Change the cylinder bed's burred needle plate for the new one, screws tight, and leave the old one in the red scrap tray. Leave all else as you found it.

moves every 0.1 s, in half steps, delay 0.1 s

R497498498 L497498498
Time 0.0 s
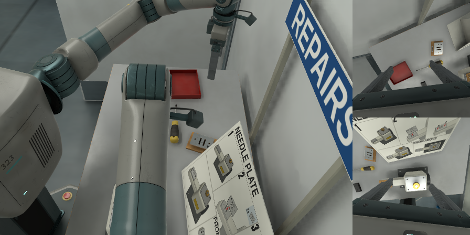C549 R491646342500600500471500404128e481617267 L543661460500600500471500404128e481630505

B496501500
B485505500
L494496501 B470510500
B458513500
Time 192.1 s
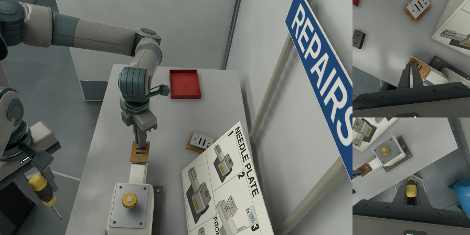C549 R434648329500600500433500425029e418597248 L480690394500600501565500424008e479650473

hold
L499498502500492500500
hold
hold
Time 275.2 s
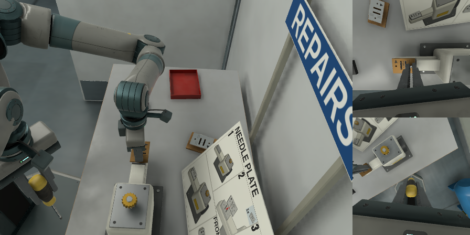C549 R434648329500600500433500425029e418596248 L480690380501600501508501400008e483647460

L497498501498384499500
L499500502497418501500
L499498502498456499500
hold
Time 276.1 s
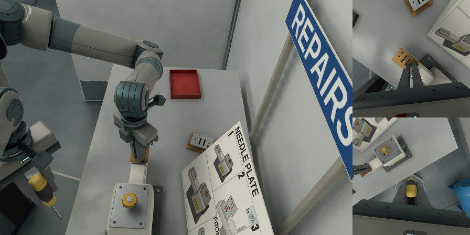C549 R434648329500600500433500425029e418596248 L480690380501600500573499432008e481652459

L499494502
hold
hold
hold
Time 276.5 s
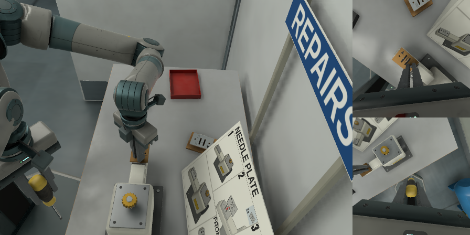C549 R434648329500600500433500425029e418596248 L480689380501600500573499431008e482650460

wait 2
Le503490502
L497496501
Le506482506
hold
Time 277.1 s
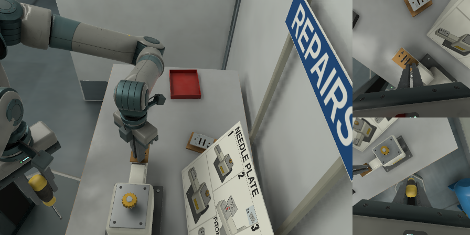C549 R434648329500600500433500425029e418596248 L480689380501600500573499432008e482649460

L499496502e507478504
Le507480504
L499494502
Le504486505
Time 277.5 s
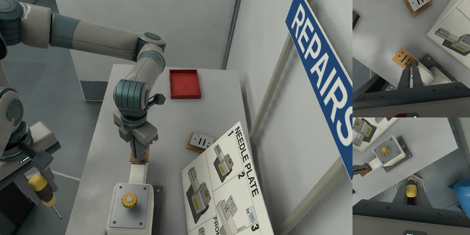C549 R434648329500600500433500425029e418596248 L480689380501600500573499431008e483646461

hold
L497498501
hold
hold
hold
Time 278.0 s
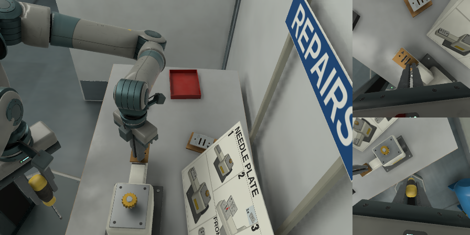C549 R434648329500600500433500425029e418596248 L480688380501600500573499431008e484644461

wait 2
L497494501e503488502
L499488502e507476504
L499472502e512454503
L499460504e514438507
L496458517500506500500e512430518
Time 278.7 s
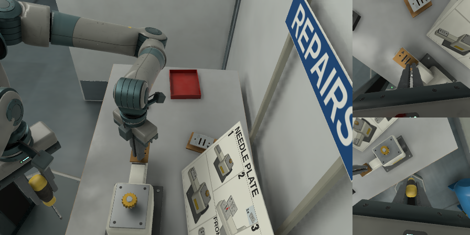C549 R434648329500600500433500425029e418596248 L480687381501600500573499431008e485640462

L494466534500512500500e506430542
L490482558499520502500e494442566
L487496580499526502500e482466589
L486508594499532502500e471488594
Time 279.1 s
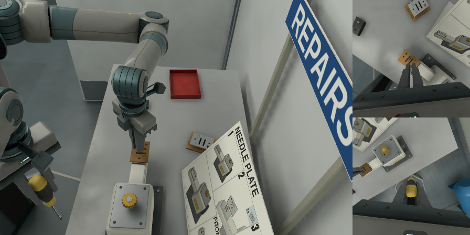C549 R434648329500600500433500425029e418596248 L479681384502600500570499428008e486628468

L482512599500534500500
L483514597502534501500
L484514595502534501500
L486514594502534501500
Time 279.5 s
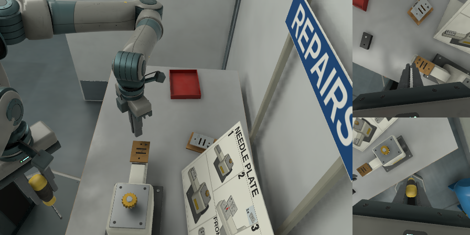C549 R434648329500600500433500425029e418596248 L477683402501600499553499415008e480627485

L484514595502534501500
L482516596502534501500
L481516598500534500500
L482516599500534500500
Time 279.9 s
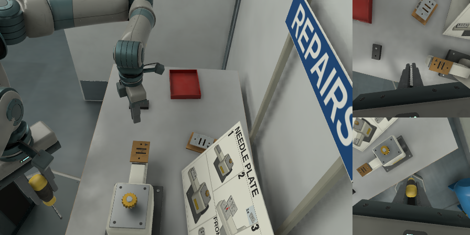C549 R434648329500600500433500425029e418596248 L474686418501600500535499406008e471627502

L483516597502532501500
L484522593502528501500
L483530590502524501500
L483538587502518501500
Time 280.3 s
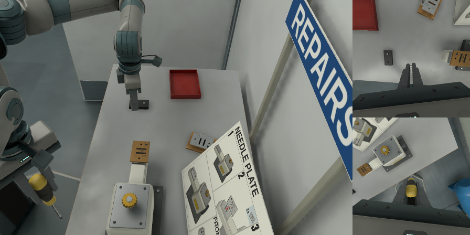C549 R434648329500600500433500425029e418597248 L472689435500600500516500401008e458625518

L481542586502514501500
L481546586500512500500
L483548583501512498500
L485550577501510498500
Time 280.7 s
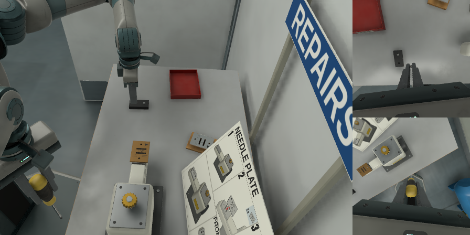C549 R435648329500600500433500425029e418597248 L469697450500600500506500400008e444623530

L488550564500508500500
L492548545500506500500
L497544527
L498534511
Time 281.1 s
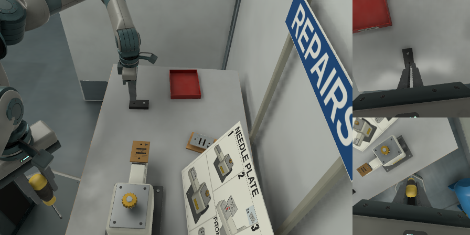C549 R434648329500600500433500425029e418597248 L467706461500600500501500400008e433621537

L498522503
L497510501
hold
hold
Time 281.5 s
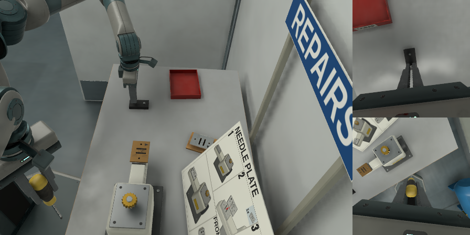C549 R435648329500600500433500425029e418597248 L467711463500600500500500400008e433622538

hold
hold
hold
hold
L499498497
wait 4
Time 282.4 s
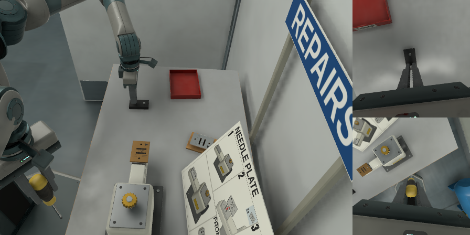C549 R435648329500600500433500425029e418597248 L467711463500600500500500400008e433622537

hold
L498498496
hold
L499498494
hold
L498500496
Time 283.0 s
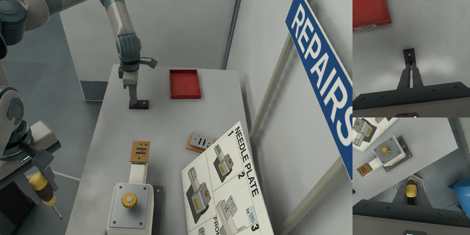C549 R435648329500600500433500425029e418597248 L468711462500600500500500400008e433622537

hold
L498502499
L498502499
L498502499
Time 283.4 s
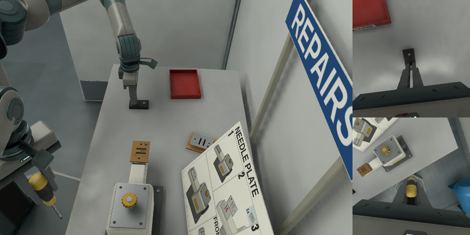C549 R435648329500600500433500425029e418597248 L468711462500600500500500400008e433623537

L498498499
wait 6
L498496499
hold
hold
hold
L497498501
L496498502
hold
